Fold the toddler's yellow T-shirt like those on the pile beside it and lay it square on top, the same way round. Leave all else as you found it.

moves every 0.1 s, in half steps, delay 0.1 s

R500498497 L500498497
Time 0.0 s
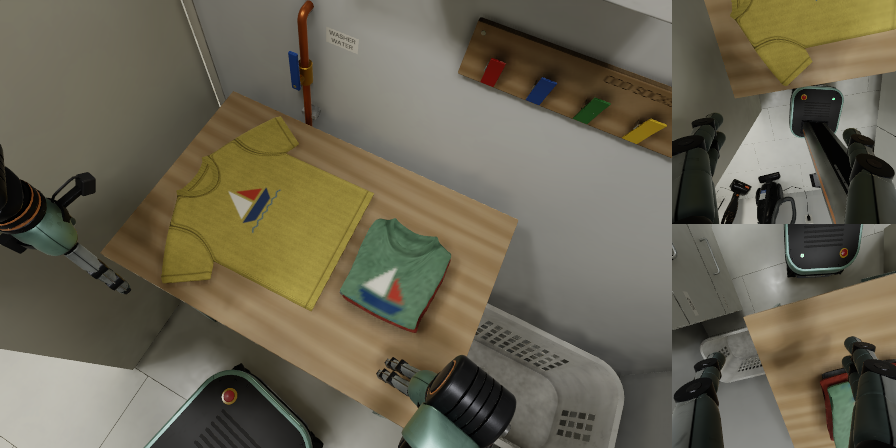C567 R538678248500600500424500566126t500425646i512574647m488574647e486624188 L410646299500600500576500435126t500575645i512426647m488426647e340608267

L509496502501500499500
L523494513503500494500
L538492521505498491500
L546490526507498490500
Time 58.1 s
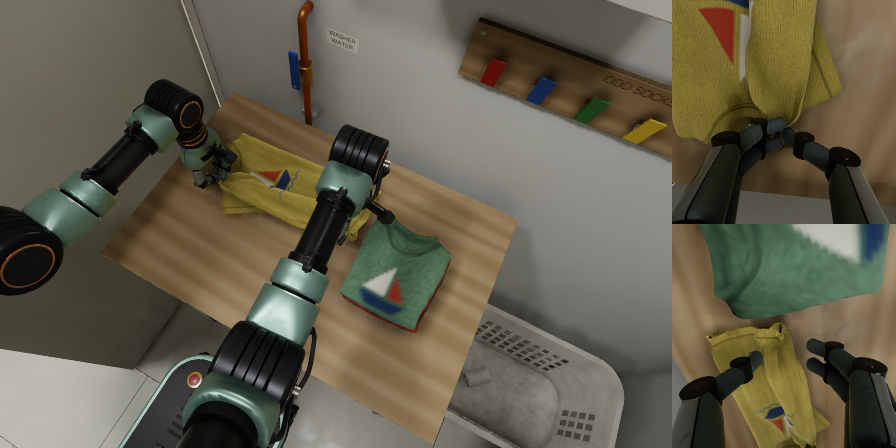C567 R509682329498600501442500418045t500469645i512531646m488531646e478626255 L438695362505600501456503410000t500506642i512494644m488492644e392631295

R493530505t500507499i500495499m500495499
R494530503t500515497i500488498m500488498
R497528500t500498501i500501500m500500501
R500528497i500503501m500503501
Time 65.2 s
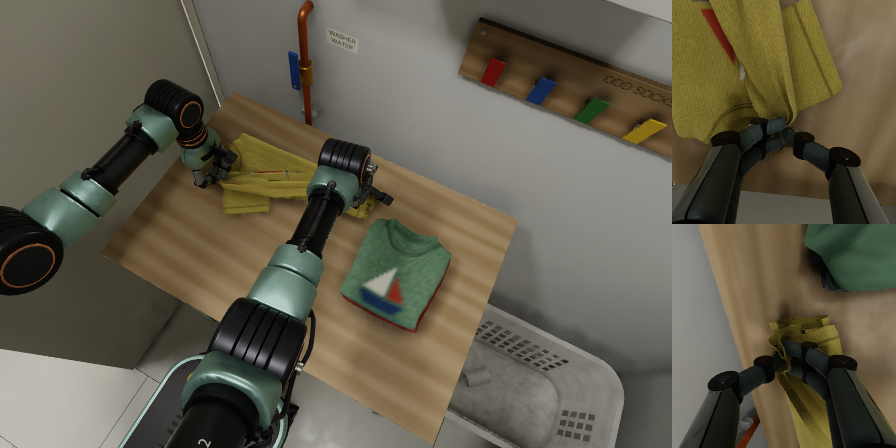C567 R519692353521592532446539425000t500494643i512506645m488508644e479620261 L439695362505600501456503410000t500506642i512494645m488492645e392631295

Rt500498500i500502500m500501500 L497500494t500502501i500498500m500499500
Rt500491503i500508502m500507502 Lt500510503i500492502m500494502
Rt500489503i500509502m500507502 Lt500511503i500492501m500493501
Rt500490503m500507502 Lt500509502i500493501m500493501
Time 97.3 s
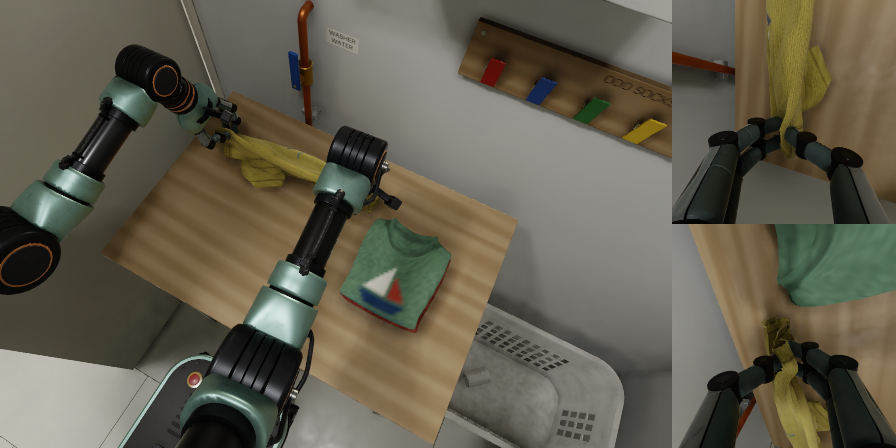C567 R516679341510596527442528423000t500494642i512507644m488508645e477628253 L447676376528593524459534416000t500508643i512491645m488492645e390632294

R489514479501500501500 L488518475500502497500
R488516478 L486520477500502497500
R489516476503500503500 L485522475500500497500
R489516476 L488520475500500497500
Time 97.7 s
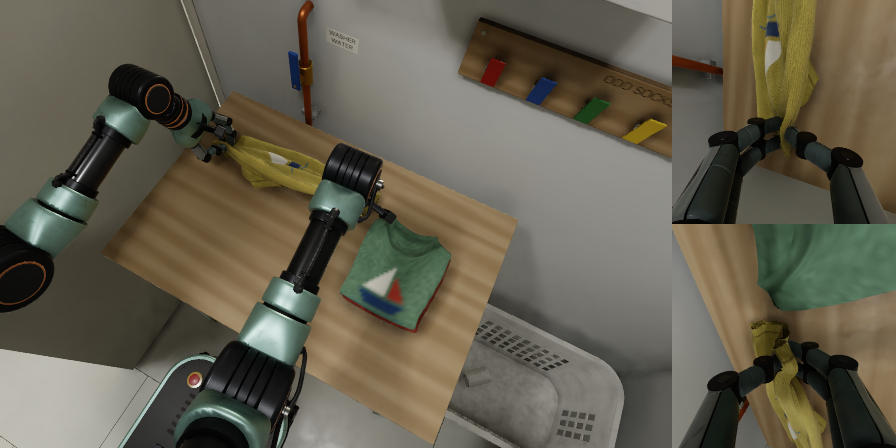C567 R514682337509596528442528424000t500494642i512507644m488508645e474631249 L444680371530592524459535416000t500508643i512491645m488492645e387635289

R489516476500500503500 L486522474500502497500
R489514479500500503500 L488518475500502497500
R489514479 L488518475500500497500
R494510486501500501500 L492510485500500497500
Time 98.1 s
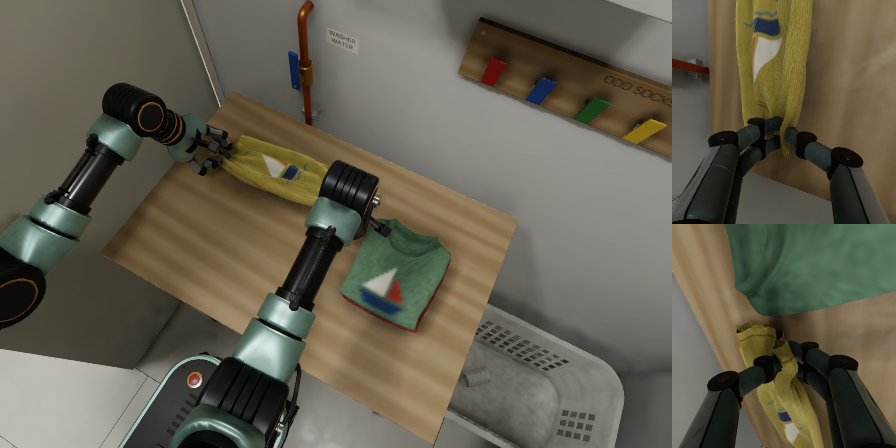C567 R512686333508596528441527424000t500494642i512507644m488508645e473634244 L442685366532592524459536416000t500508643i512491645m488492645e384638283

hold
L499500499
hold
R499496499
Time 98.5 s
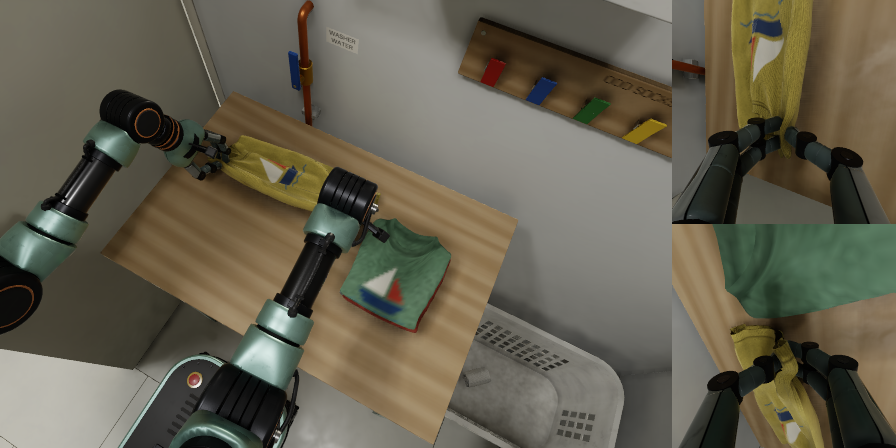C567 R511686332507596529441527424000t500494642i512507644m488508645e473635244 L441685366532592523459536416000t500508643i512491645m488492645e383639283

hold
hold
hold
hold
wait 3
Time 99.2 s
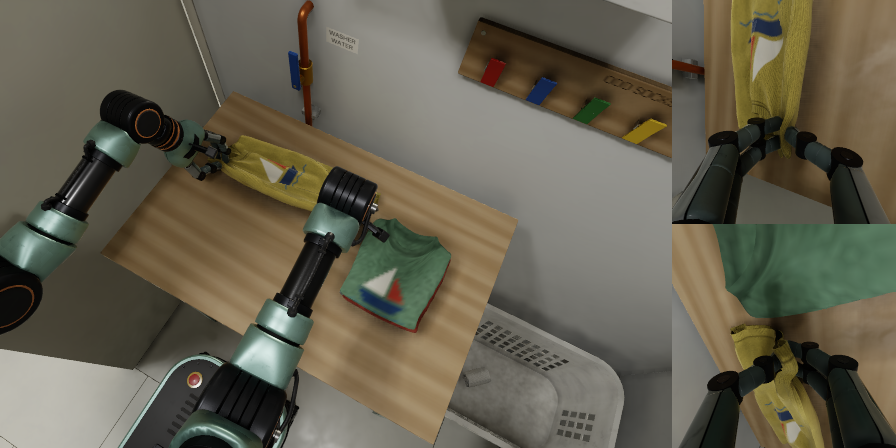C567 R511686332507596529441527424000t500494642i512507644m488508645e472635244 L441685366532592523459536416000t500508643i512491645m488492645e383639283

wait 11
R497504492 L497504492
R492512488501500499500 L494512486501500499500
R492516485 L492516482
R492514485503500500500 L491514483504500498500
R492514485 L491514483
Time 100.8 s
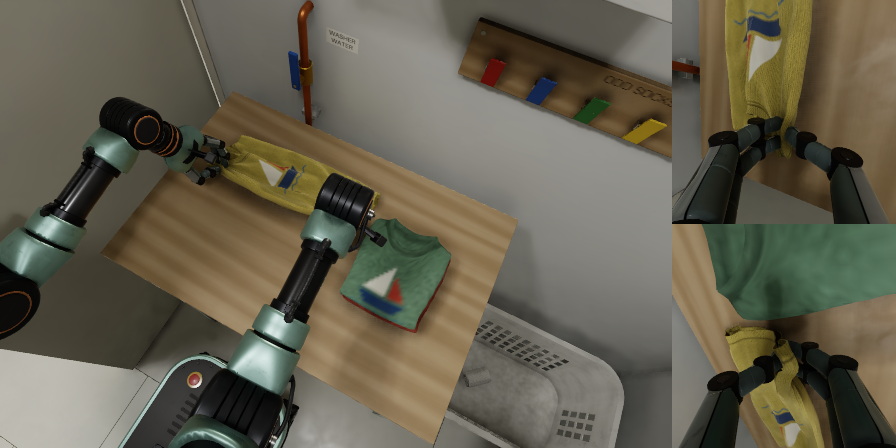C567 R510689330508595529441528424000t500494642i512507644m488508645e471636241 L440688363533591524459537416000t500508643i512491645m488492645e381640279

R492514485501500499500 L492516485
R491514486 L494516483503500500500
R491514486501500499500 L494516483
R489514485501500499500 L491516483503500497500
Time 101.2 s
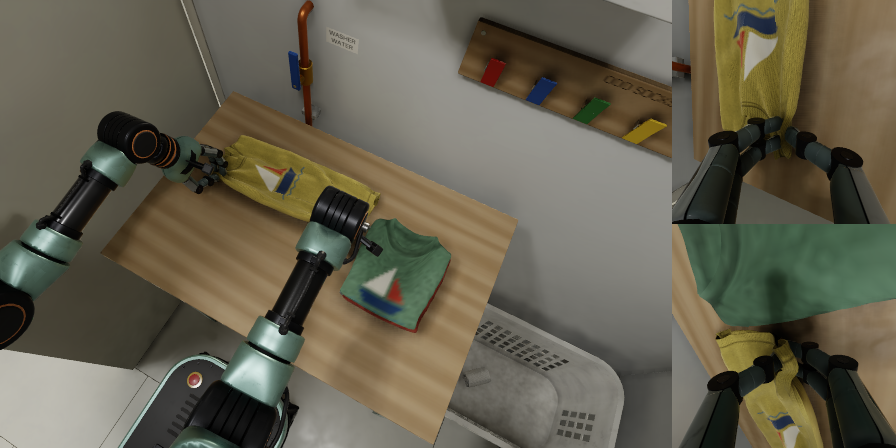C567 R509692328508595530441529424000t500494642i512507644m488508645e468638238 L439692360533591526460539417000t500508643i512491645m488492645e380641275

R491514486 L491516483
R491514486501500499500 L491516483503500500500
R494512486 L492514485503500500500
R495506490
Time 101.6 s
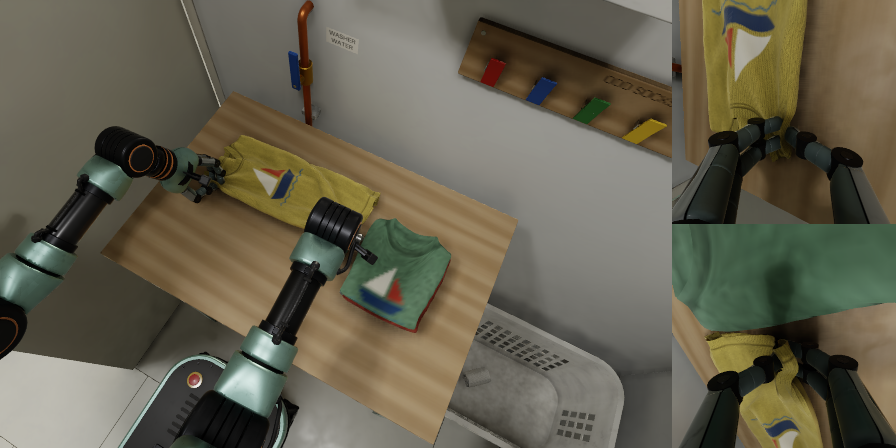C567 R507696325509595531442530425000t500494642i512507644m488508645e466639235 L437696357534590528460541418000t500508643i512491645m488492645e378642271

L497502494
R499500499
hold
hold
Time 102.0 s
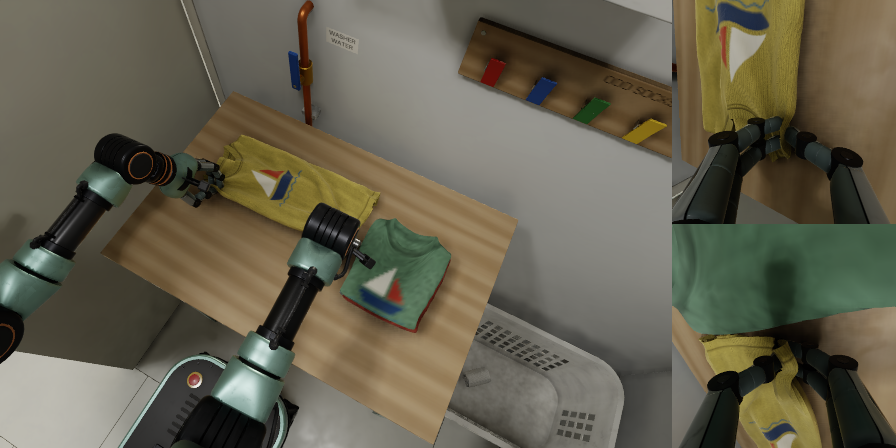C567 R506696324509595531442530425000t500494642i512507644m488508645e466639235 L437696356534590528460541418000t500508643i512491645m488492645e378643271

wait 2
R498498496 L497498494
R497498492501500501500 L494498492
R497498489 L493500490500502497500
R498498490 L491500489
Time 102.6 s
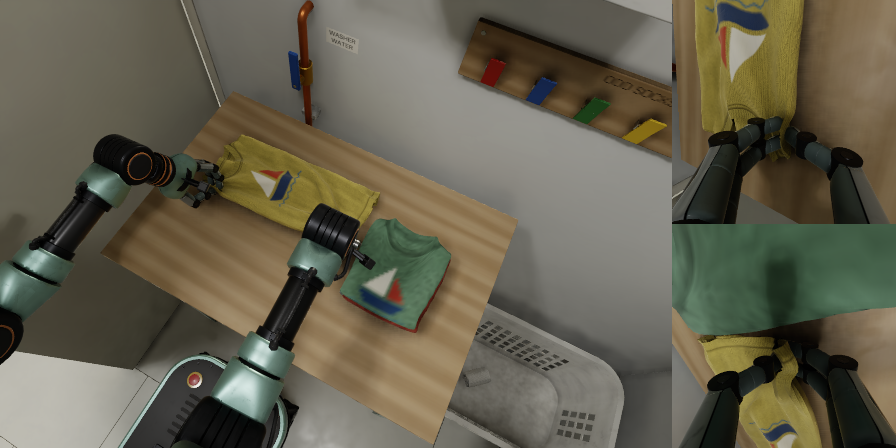C567 R506696324509595531441530425000t500494642i512507644m488508645e466640233 L436696356535590528460541418000t500508643i512491645m488492645e377643270

R498496493499500501500 L491500489
R497498492 L494498489499500499500
hold
hold
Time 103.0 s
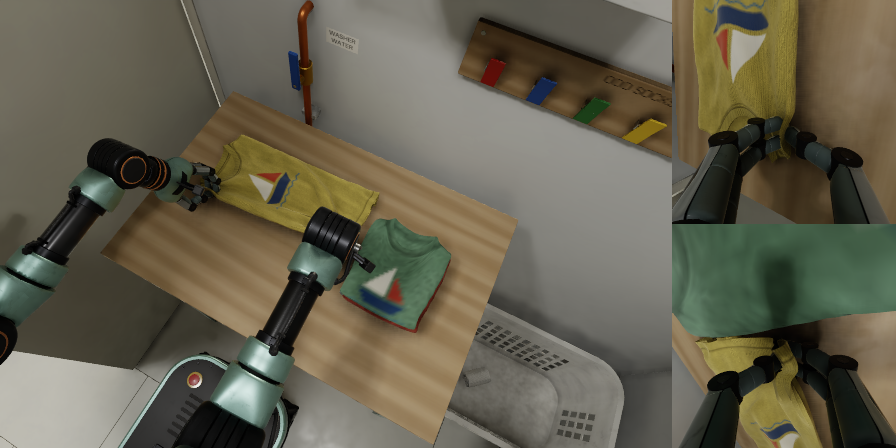C567 R506696322508595531441530425000t500494642i512507644m488508645e466640233 L435697354536589527460541418000t500508643i512491645m488492645e375643268

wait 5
Rt500516491i500487494m500485493 Lt500481490i500517493m500515493
Rt500512494i500490496m500489495 Lt500484492i500514494m500512495
Rt500510495i500492497m500491496 Lt500486493i500512494m500510495
Rt500502499i500498499m500497499 Lt500494498i500505498m500504499
Rt500494502i500505501m500503501 Lt500503502i500497501m500496501
Rt500492503i500507502m500505502 Lt500506502i500495501m500494501
Rt500492503i500507502m500506502 Lt500507502i500494501m500494501
Ri500503501m500503501 Lt500504501i500497501m500497501
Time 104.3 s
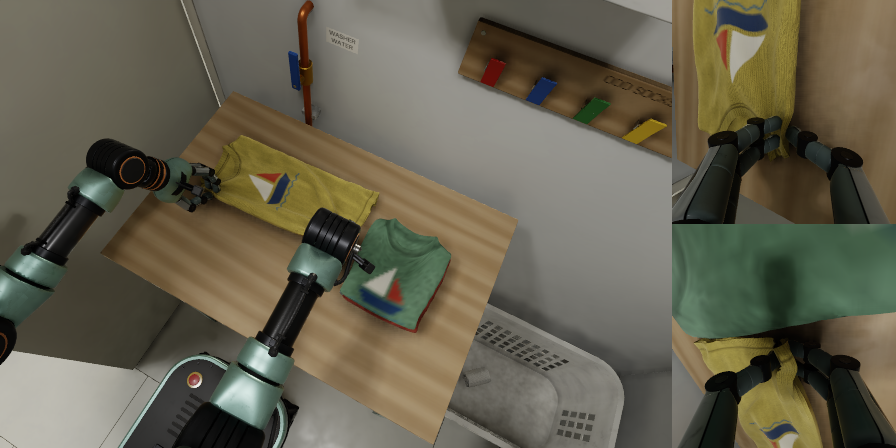C567 R506696322508595531441529425007t500487645i512512646m488512646e466640233 L435697354536589527460541418007t500512645i512488646m488488646e375643268

Rt500495500i500504500m500504500 L497498497t500505500i500496500m500496500
R497496497 Lt500503500i500497500m500497500
hold
R500498497t500500499 L500496497
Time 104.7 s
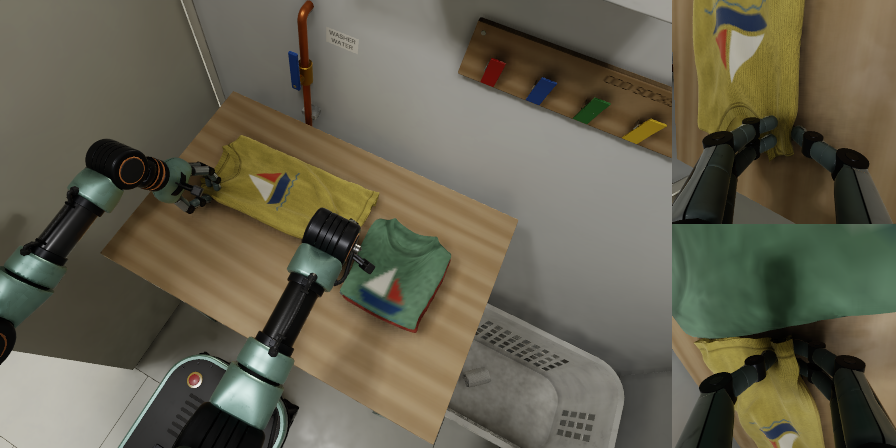C567 R506696322508595531441529425017t500482646i512516646m488516647e465640233 L434697353536589527460541418017t500518645i512484646m488484646e375643268

Rt500497500i500504500m500504500 Lt500503500i500496500m500497500
R500498497 Lm500497500
Lt500503500
Ri500501500 Lt500501500i500499500
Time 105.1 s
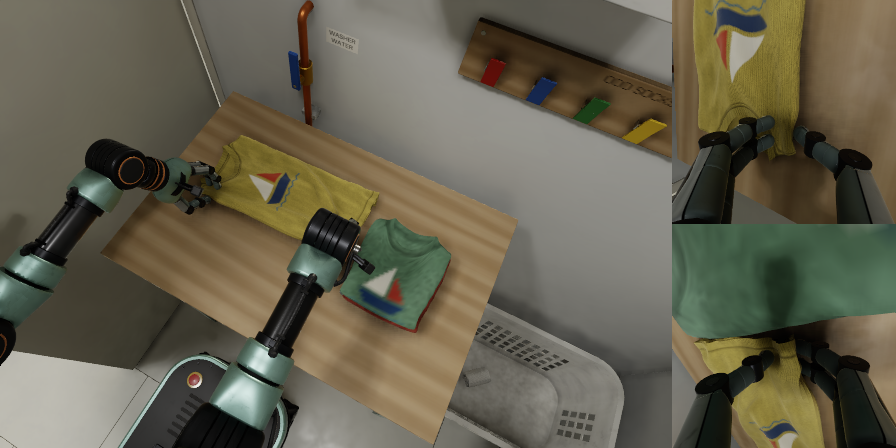C567 R506696322508595531441529425023t500480645i512519646m488519647e465640232 L435696353536589527460541418022t500520645i512481646m488481646e375643268

Rt500497500i500503500m500503500 Lt500504500i500497500m500496500
Rt500497500m500503500
hold
Rm500501500 Lt500501500m500499500
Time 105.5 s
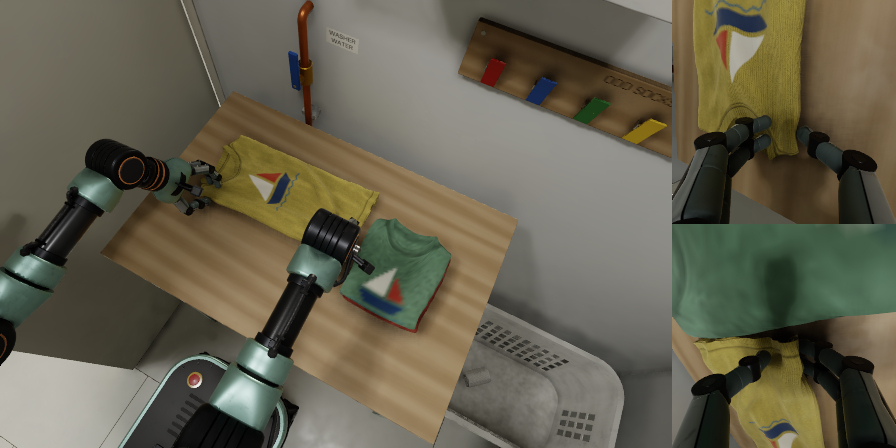C567 R506696322508595531441529425029t500476645i512523646m488523647e465640232 L435696353536589527460541418030t500524645i512478647m488477646e375643268

Rt500496500i500504500m500504500 Lt500503500i500496500m500497500
Lm500497500
Rm500503500
Rt500499500i500501500m500501500 Li500499500
R498492496499500501500t500498500i500502500m500502500 L498492496t500502500i500498500m500498500
R497482494t500499500i500501500m500501500 L495484493t500501500i500499500m500499500
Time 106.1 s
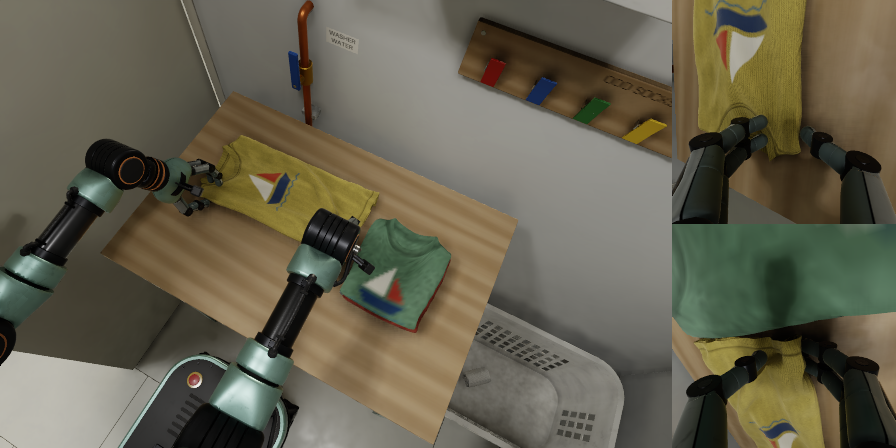C567 R506696322508595531441529425036t500473645i512526647m488526647e465640232 L435696353536589527460541418036t500527645i512474647m488474647e375643268

R497476494499500501500t500497500i500503500m500503500 L494478492497500500500t500504500i500497500m500496500
R495476493497500503500t500499500i500501500m500501500 L494474492t500501500i500499500m500499500
R495476493497500503500t500496500i500504500m500504500 L494474492497502500500t500504500i500496500m500496500
R495476493497500503500t500499500i500501500m500501500 L494476492497502500500t500501500i500499500m500499500
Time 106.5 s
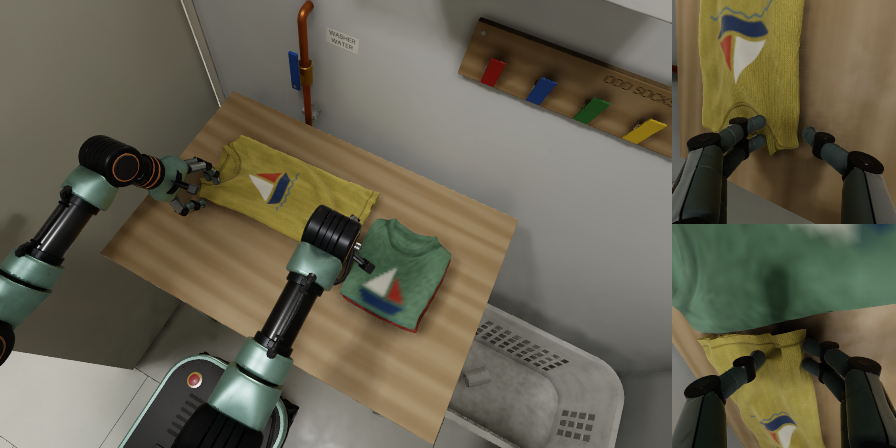C567 R505692321506595529441527424040t500471646i512528647m488528647e465640233 L433692352536590526460540417040t500529645i512472647m488472647e375644267

R497476492497500503500t500496500i500505500m500505500 L494476495497500500500t500504500i500495500m500495500
R498474493497500503500t500499500i500501500m500501500 L495476493497500500500t500501500i500499500m500499500
R500470497497500503500t500496500i500504500m500504500 L497470497496500502500t500504500i500496500m500496500
R503462503497500503500t500499500i500501500m500501500 L502462504493500502500t500501500i500499500m500499500
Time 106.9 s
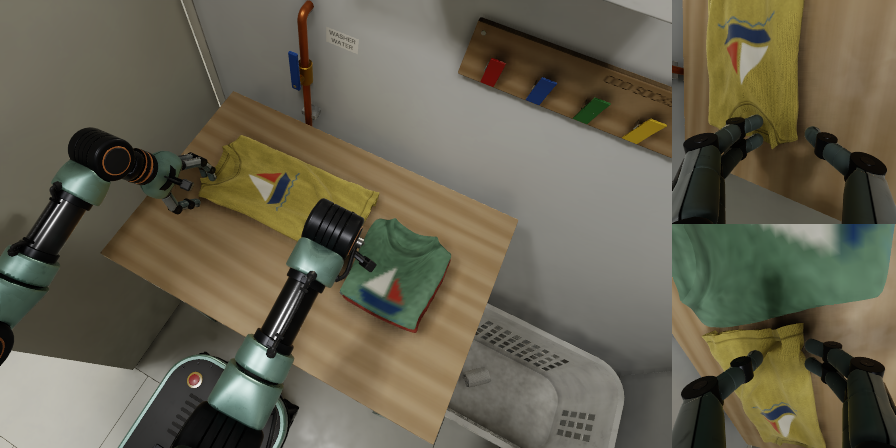C567 R504686320504596527440524424047t500467646i512531647m488531647e466640233 L432687351536591523459537416047t500532645i512469647m488469647e375644267

R506456505497500503500t500496500i500504500m500504500 L503454511492500503500t500504500i500496500m500496500
R509454508496500504500t500499500i500501500m500501500 L503452511490500505500t500501500i500499500m500499500
R509456508494500503500t500496500i500504500m500504500 L503454511490500505500t500504500i500496500m500496500
R509452508496500502500t500499500i500501500m500501500 L503452511492500503500t500501500i500499500m500499500
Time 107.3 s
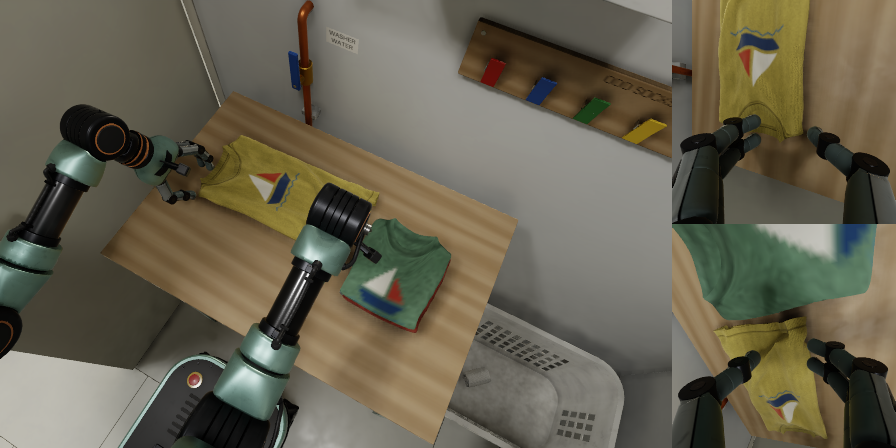C567 R506678321502597525440521423051t500465645i512534647m488534647e469638238 L433679353533593518459531415051t500535645i512466647m488466647e378642275

R507452507497500503500t500496500i500504500m500504500 L503452511492500503500t500504500i500496500m500496500
R505452507496500504500 L502452510492500503500
R504466504 L502466507493500505500
R501484501 L500484503
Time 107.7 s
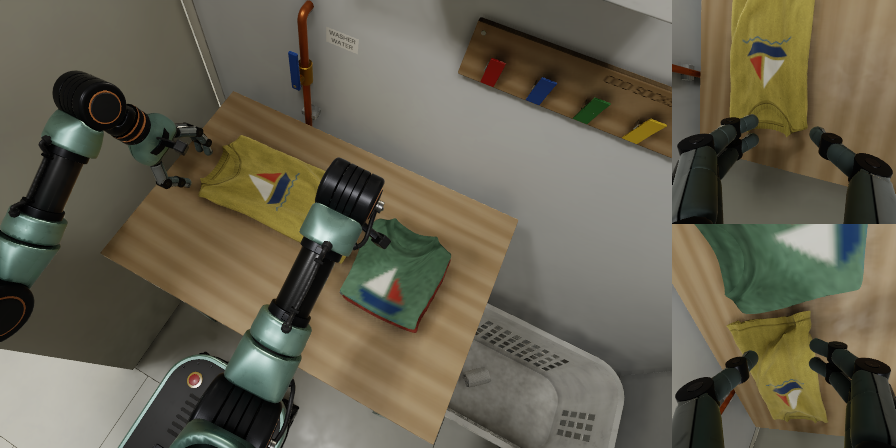C567 R507669323500597522439518423058t500462645i512537647m488537647e472635243 L434669355531594512458525413058t500538645i512463647m488463647e381640282

hold
hold
R500496497 L499496499501502499500
R500494500501506501500 L497496497503508500500
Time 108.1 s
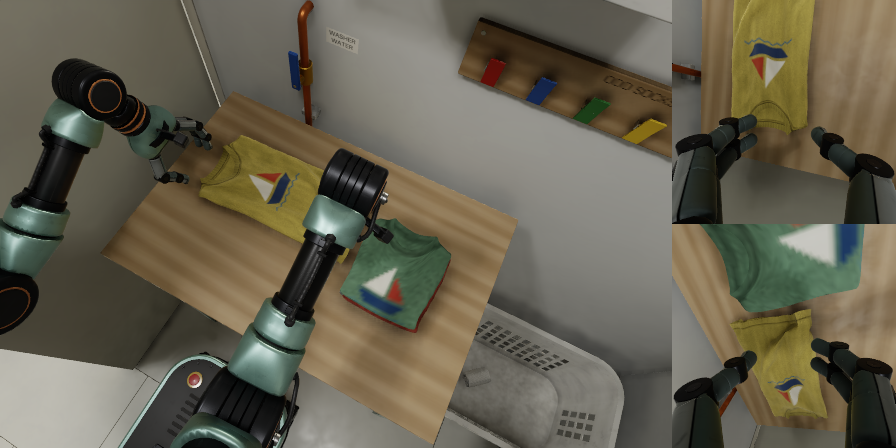C567 R508668323500598522439517423059t500461645i512537647m488537647e472635243 L434668355530595511458524413059t500539645i512463647m488463647e381639282

R500490503500514503500t500501500 L496496496503514503500
R502486504502520504500 L495496493504518504500
R502484504502522504500i500499500m500499500 L493494493507520504500t500499500i500501500m500501500
R502482504502526507500 L491494492507524504500
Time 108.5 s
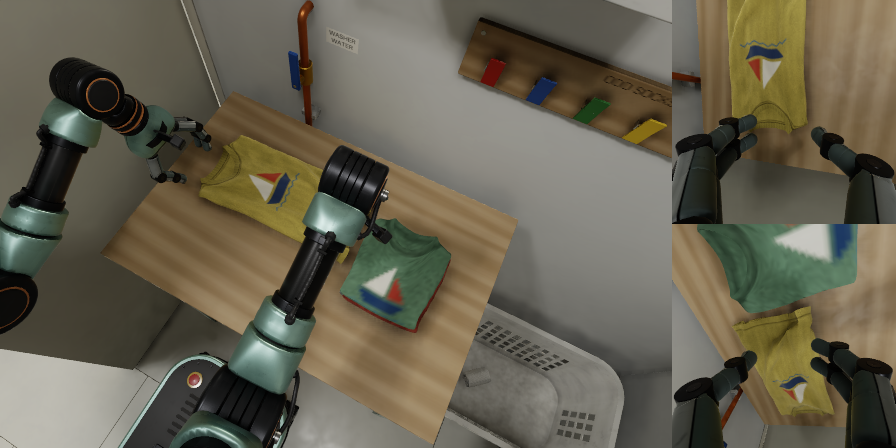C567 R508666324500597523431516430059t500462645i512537647m488537647e473635244 L433668355530595511448526418059t500539645i512463647m488463647e381640282

R502482504502528507500 L491492492506526505500
R503480506502530507500t500501500 L491492492507528507500t500499500
R502480507502532507500 L491492492509528505500
R502478507503534508500t500504500i500497500m500497500 L491492489509530505500t500496500i500503500m500503500
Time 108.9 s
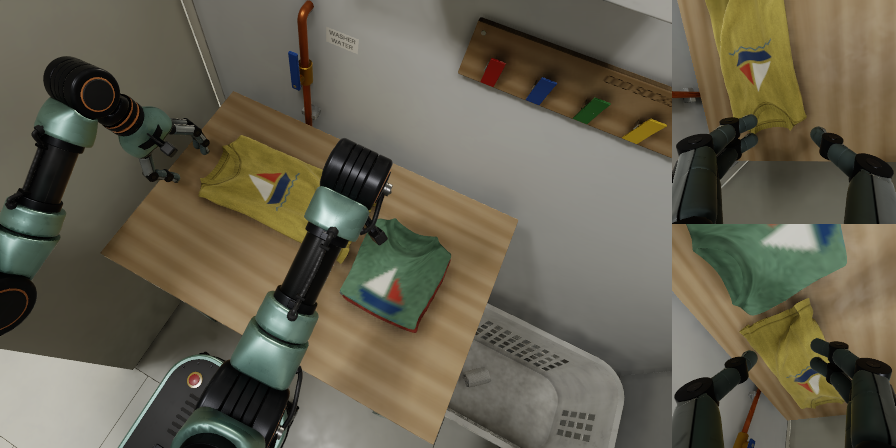C567 R509663325500597524417513445058t500462645i512537647m488537647e474634245 L432667354528595511433527431058t500538645i512463647m488463647e380640281

R502478507503534508500t500501500i500499500m500499500 L490492491509532505500t500499500i500501500m500501500
R503476506503536508500t500505499i500496499m500496499 L490492491510534507500t500495500i500504500m500504500
R502476507503536508500t500501500i500499500m500499500 L490492491509532508500t500499500i500501500m500501500
R502476507503536508500t500499500 L491490489509534508500
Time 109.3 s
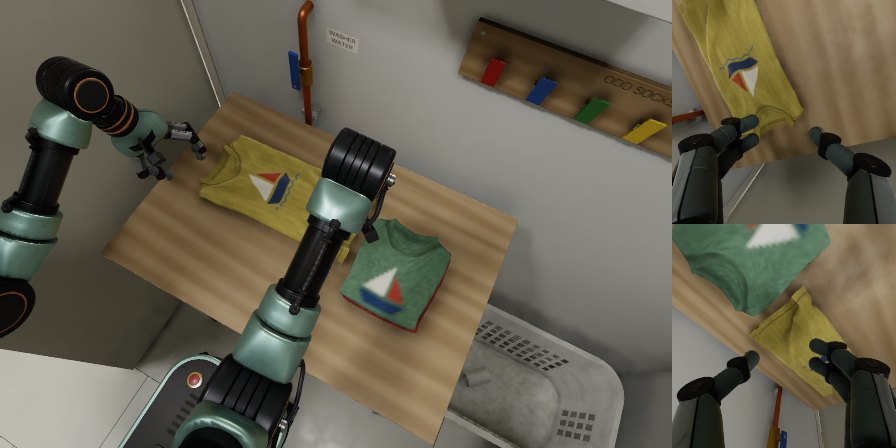C567 R509658327501597526405508471051t500466645i512534646m488534646e474632247 L429665352526596511416528453051t500534646i512466647m488466647e380640280

R502476507503536508500t500499500 L490490491510534507500
R502476507503538508500i500499500 L490492491510536507500
R502476507503538508500i500499500m500499500 L488492489510534507500t500499500i500501500m500501500
R502476507502536510500t500504500i500497500m500497500 L488492489510534507500
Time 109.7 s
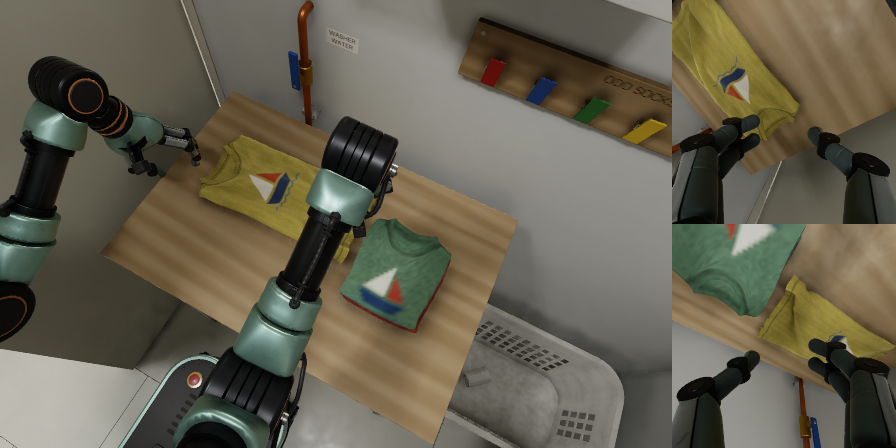C567 R510654329502596528400504494052t500465645i512534646m488535647e475631249 L428664350525596511407527474052t500535646i512466647m488466647e380641279

R502476507502536510500t500500501i500500501m500499500 L490492491509534508500
R502478507502536507500t500505499i500496499m500496499 L493490490509534508500i500501500m500501500
R502478507502534507500t500501500i500499500m500499500 L493490490509532505500t500499500
R502478507503534508500t500501500 L490492491509530505500i500501500m500501500
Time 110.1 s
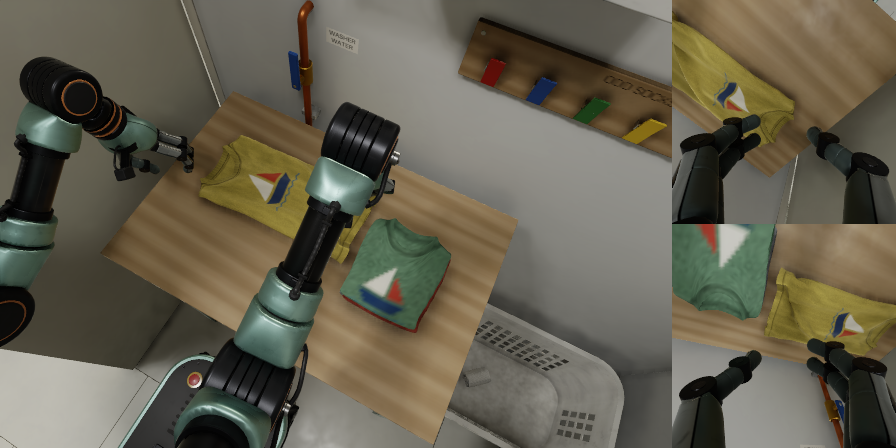C567 R510650331503596528402497520047t500468645i512532646m488532646e475629252 L426663349522597512403523499050t500534646i512467647m488467647e380641277

R502478507503532508500 L490492491509528505500
R502480504502530507500 L491494489507528507500t500496499i500503499m500503499
R502482504502528507500i500499500m500499500 L491494492506526505500t500499500i500501500m500501500
R502484504503526506500 L493494493506524505500t500496500i500503500m500503500
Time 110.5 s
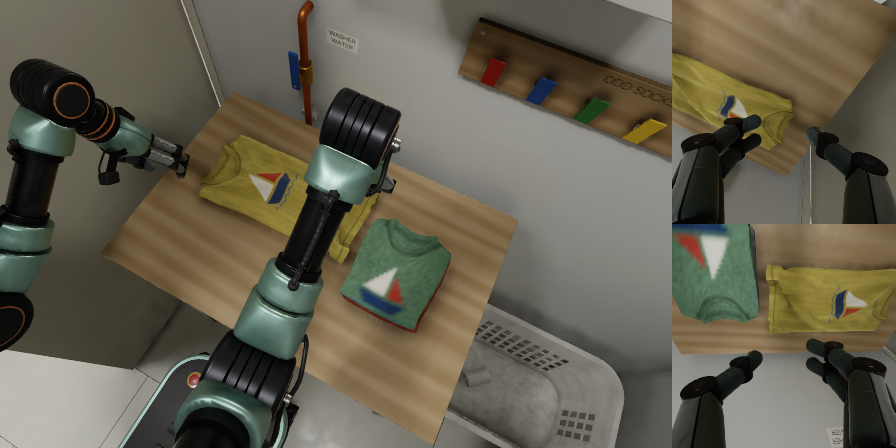C567 R511646332504596529410492542047t500467645i512532647m488532647e476628254 L424661347521597513404518521047t500532645i512468646m488468646e380641276

R502484504502524504500t500501500 L493494493507522504500t500500501i500500501m500500501
R502484504502520504500 L494494492507520504500t500501500m500501500
R500486503502518504500 L494494495504516504500
L496496496503510503500
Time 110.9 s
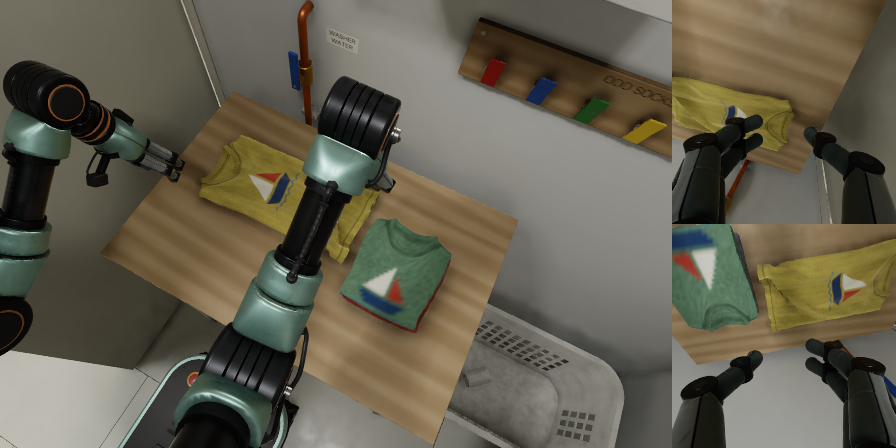C567 R511643334506595530418488556046t500468645i512531647m488532647e476626255 L422660346520597514408514536046t500531646i512469647m488469647e380641274

L499498499
R499498499500500500500 Li500501499
hold
B500499500
B503492497
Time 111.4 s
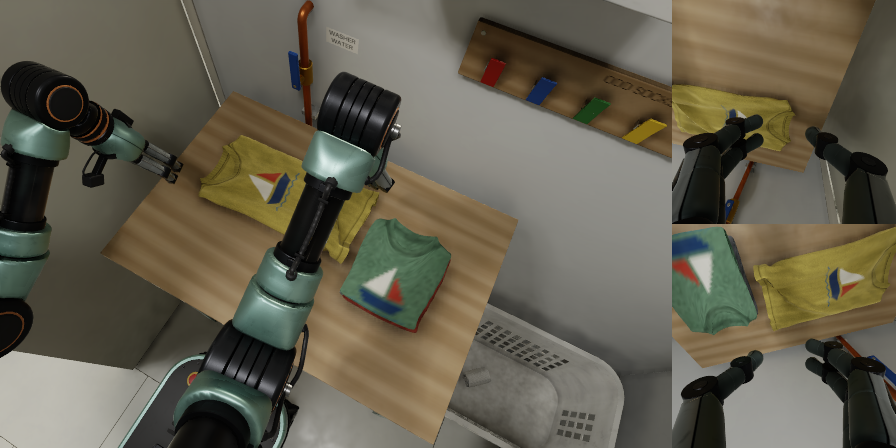C567 R512642334506595529420487559046t500468645i512531647m488531647e476626256 L422660346520597514409513539046t500532645i512469646m488469647e381641274

B507478493
B512463489
R515502495 B516451485
B519445483
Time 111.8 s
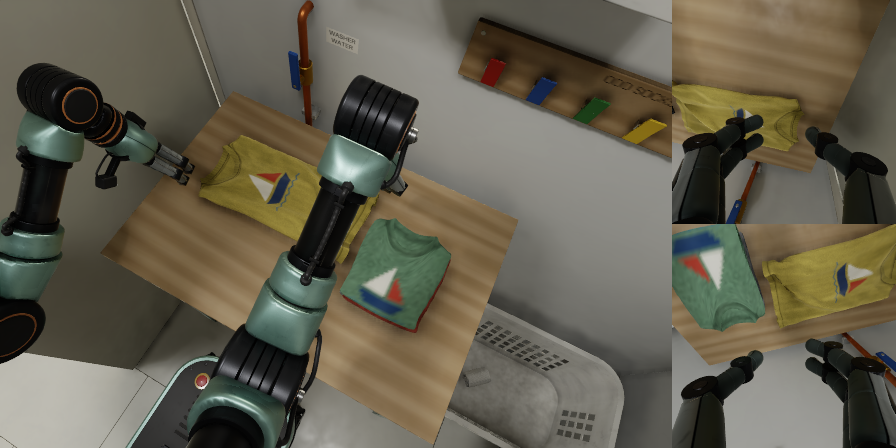C567 R523642330507595529421488560046t500468645i512531647m488531647e491626251 L434660344521597514410514541046t500532645i512470646m488469646e396641272

B518446483
B516452485
B513463488
B508477492
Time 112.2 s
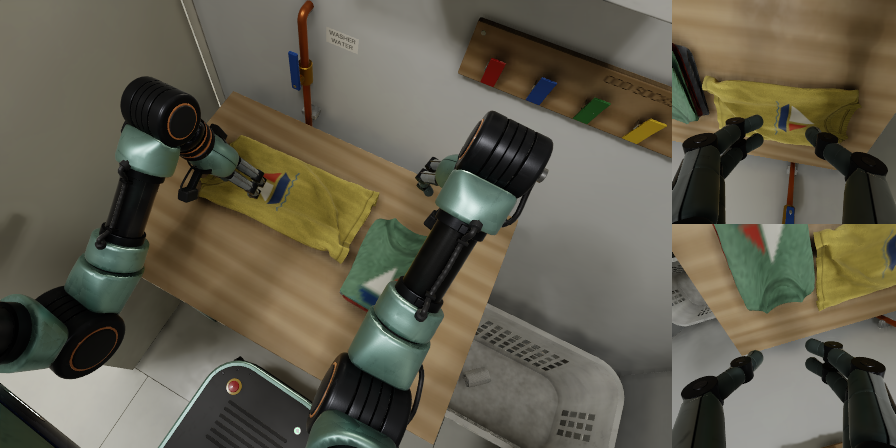C567 R554643320508595529424487564046t500468645i512531647m488531647e513626243 L465660338520597513412513545046t500532645i512469646m488469646e419641269

hold
hold
hold
hold
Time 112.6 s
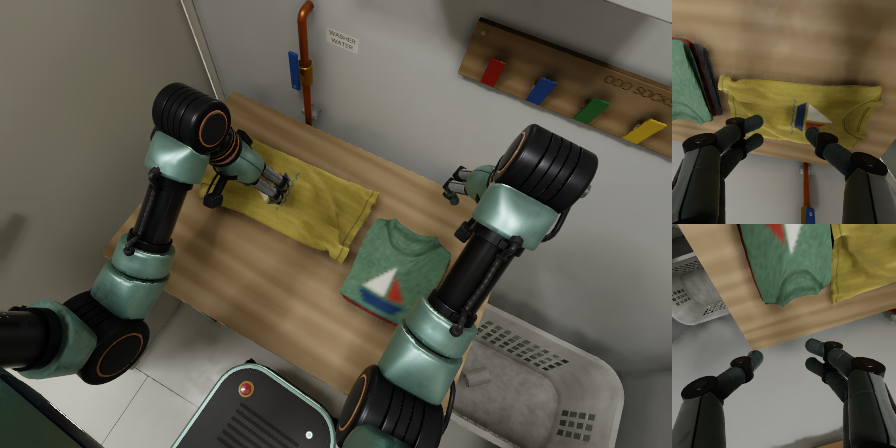C567 R557642318508595529425487565046t500468645i512531647m488531647e515626243 L468660337521597513412513546046t500532645i512469646m488469646e421641268

hold
hold
hold
hold
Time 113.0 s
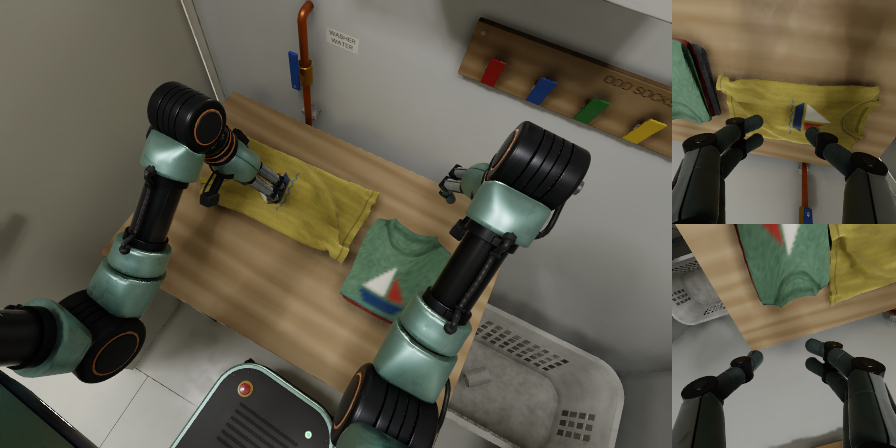C567 R557643318508595529425487565046t500468645i512531647m488531647e515626242 L469660337521597513412513546046t500532645i512469646m488469646e422641269

hold
hold
hold
R501506499e501506501 L501504499e500506503
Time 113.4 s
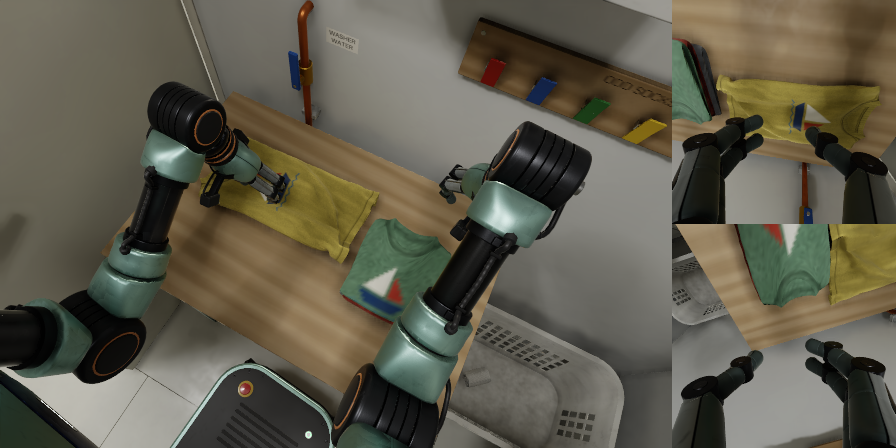C567 R557642318508595529425487565046t500468645i512531647m488531647e515626242 L469660337521597513412513546046t500532645i512469646m488469646e422641268

R500518497e501518501 L500518497e500520503
R499534499e501534501 L499534499e500534503
R499546499e501542499 L499546499e499542501
R499552499e500546497 L499554499e496544499
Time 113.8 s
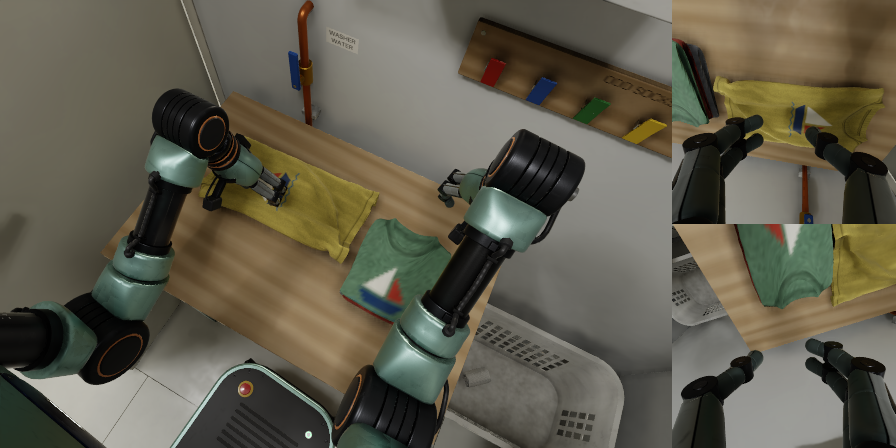C567 R557649318508595529425487565046t500468645i512531647m488531647e515632242 L469667337521597513412513546046t500532645i512469646m488469646e421648268

R500546497e501544499 L499548499e497542500
R500542497e501542501 L499542499e500542503
R500540497e501542501 L500538497e503542503
R499540499e501542501 L500538497e501542501
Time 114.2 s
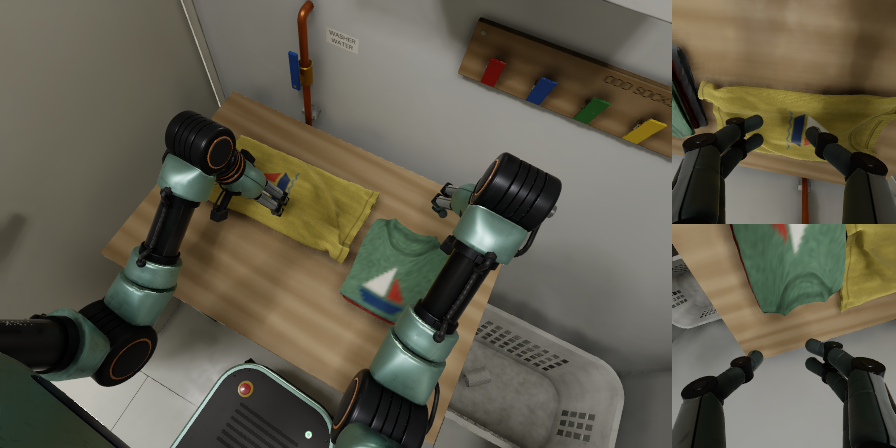C567 R557659318508595529425487565046t500468645i512531647m488531647e515642242 L469677337521597513412513546046t500532645i512469646m488469646e421657268

R499540499e501542501 L499540499e500542503
R499532499e502538504 L499534499e503542506
R499520499e503530506 L499520499e505534507
hold
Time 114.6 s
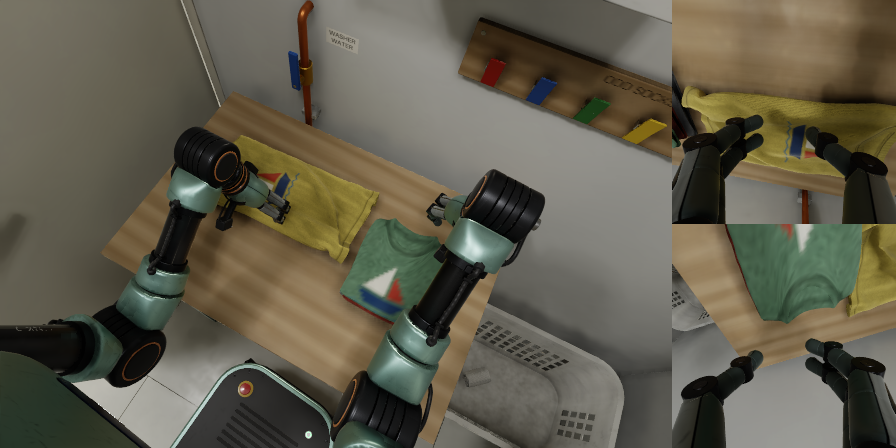C567 R557666318508595529425487565046t500468645i512531647m488531647e515650242 L469684337521597513412513546046t500532645i512469646m488469646e421665268

hold
R498496496
hold
hold
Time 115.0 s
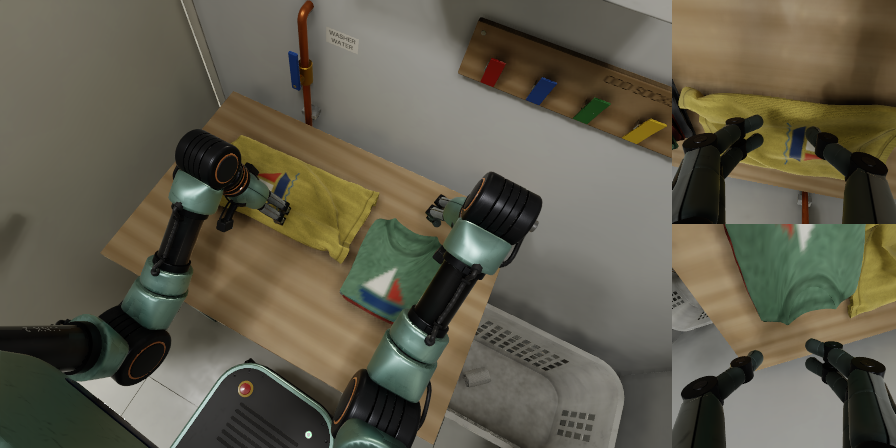C567 R557666318508595529425487565046t500468645i512531647m488531647e515650242 L469684337521597513412513546046t500532645i512469646m488469646e422665269

L501512501496500504500
L504524504493500510500
L506528505492500512500
L507528504492498509500
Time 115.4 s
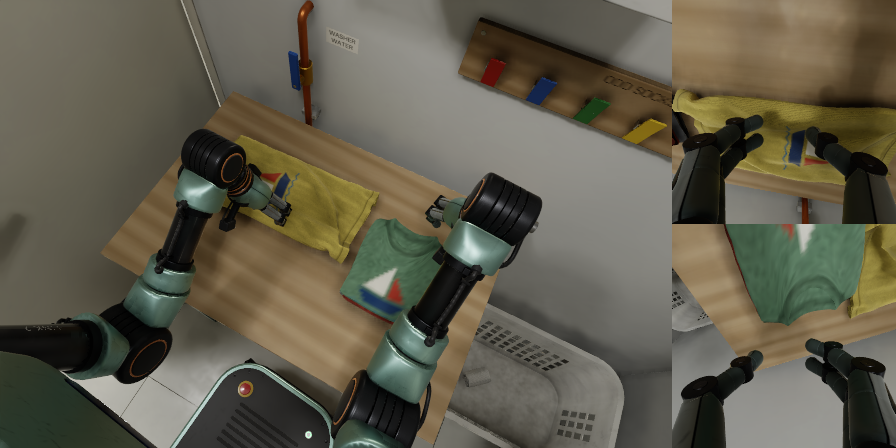C567 R557666318508595529425487565046t500468645i512531647m488531647e515650242 L469688338517598510412511545046t500532645i512469646m488469646e423664270

L504528504492498509500
R499498499 L504526504493500510500
L501522501495500509500
L501520499495500506500
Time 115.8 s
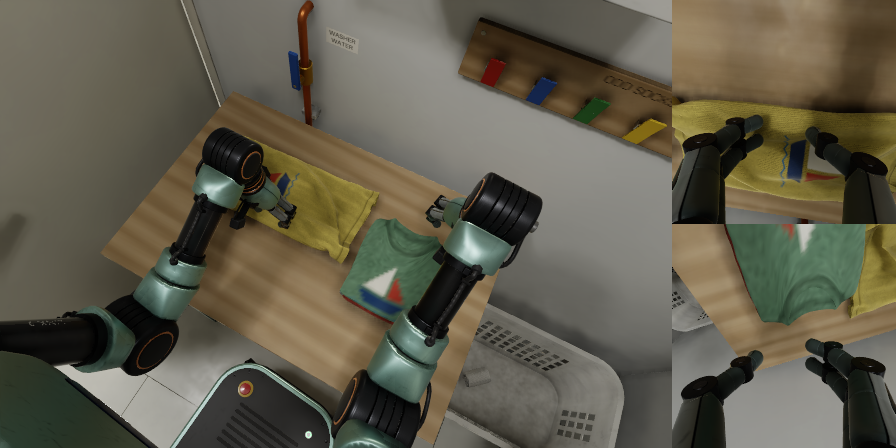C567 R557666318508595529425487565046t500468645i512531647m488531647e515650242 L470694338510599504411507544046t500532645i512469646m488469646e426663273

L500516500496500504500
L500514500497500503500
L499512499
L497508497
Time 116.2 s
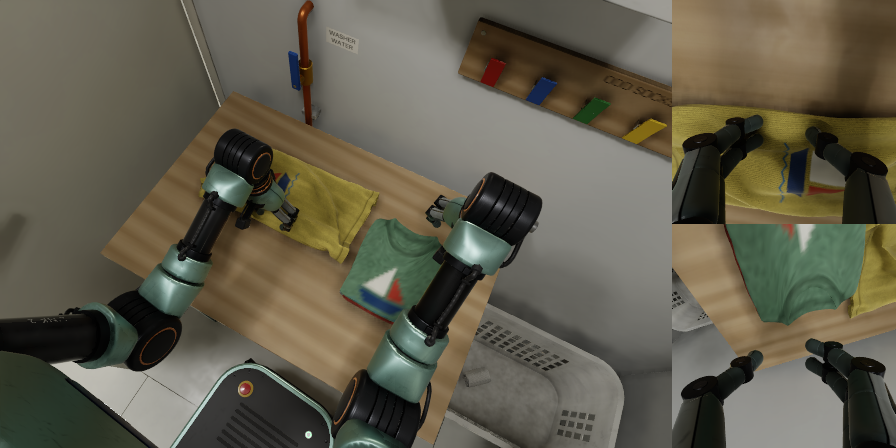C567 R557666318508595529425487565046t500468645i512531647m488531647e515650242 L470697339507600501410505544046t500532645i512469646m488469646e426663274

L497506497
L499504499
hold
hold
